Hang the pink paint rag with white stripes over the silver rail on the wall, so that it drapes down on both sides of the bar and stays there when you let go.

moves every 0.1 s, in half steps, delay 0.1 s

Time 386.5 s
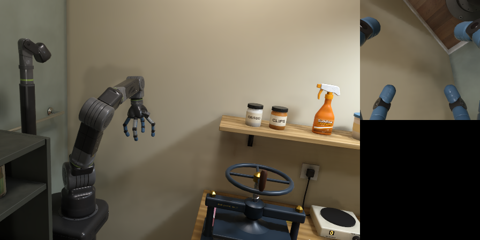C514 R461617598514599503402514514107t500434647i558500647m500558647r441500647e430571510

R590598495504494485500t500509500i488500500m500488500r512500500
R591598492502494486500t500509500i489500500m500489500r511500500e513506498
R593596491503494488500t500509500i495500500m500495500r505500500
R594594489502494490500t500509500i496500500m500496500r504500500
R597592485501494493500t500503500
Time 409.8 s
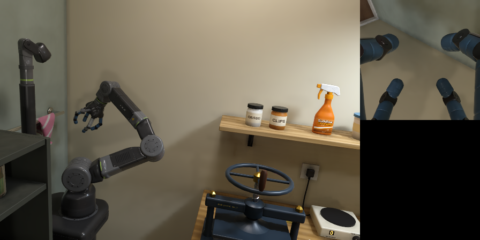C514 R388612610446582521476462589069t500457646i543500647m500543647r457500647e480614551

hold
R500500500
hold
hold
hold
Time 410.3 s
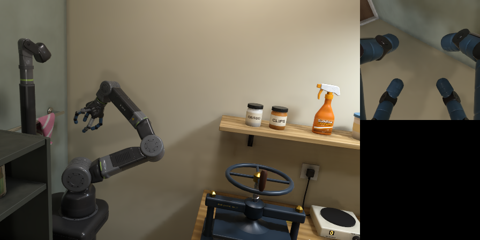C514 R388612610447582521476462589069t500457646i543500647m500543647r457500647e480614551

hold
hold
hold
hold
hold
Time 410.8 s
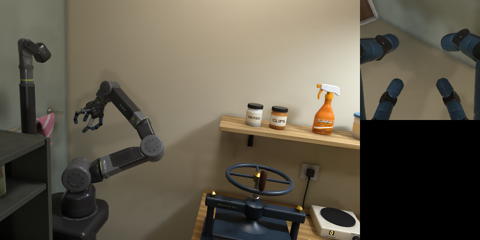C514 R388612610446582521476462589069t500457646i543500647m500543647r457500647e480614551

done
